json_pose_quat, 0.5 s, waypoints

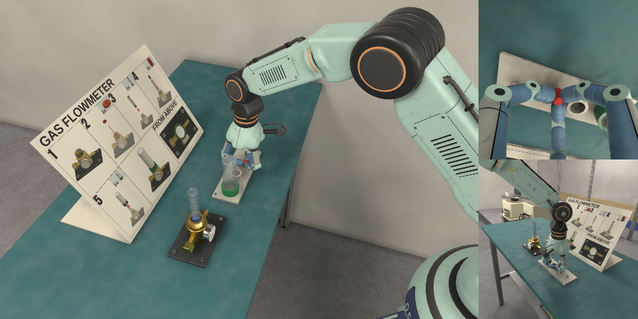R 407 -383 23, 0 0 -100, 48 88 0, 8, tips 0 -13 132, 10 6 132, -10 5 132. Camera 431 303 704, -1 -72 -69, -100 1 0
{"arm": {"position": [0.407, -0.383, 0.023], "rotation": [0.002, 0.249, 0.968, 0.000], "gripper": 0.008, "thumb": [0.000, -0.013, 0.132], "index": [0.010, 0.006, 0.132], "middle": [-0.010, 0.005, 0.132]}}

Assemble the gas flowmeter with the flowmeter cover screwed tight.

{"arm": {"position": [0.416, -0.365, 0.151], "rotation": [0.003, 0.245, 0.970, -0.001], "gripper": 0.000, "thumb": [0.000, -0.010, 0.131], "index": [0.007, 0.004, 0.130], "middle": [-0.006, 0.004, 0.130]}}
